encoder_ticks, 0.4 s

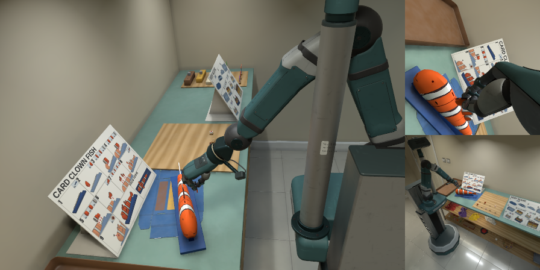R joints -87 13 131 -9 -32, 94 494 1026, 33 20 -92, -37 93 6, 0, tips 15 38 124, 24 51 126, 7 51 125. Torso joints 673. Base. Camera -588 296 1637, 83 19 -52, 17 -98 -9
1062,2195,3533,1945,1685,0,15,38,124,24,51,126,7,51,125,673,0,0,2048

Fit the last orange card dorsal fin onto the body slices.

1058,2286,3443,1933,1711,0,17,51,120,22,44,123,6,45,122,673,0,0,2048
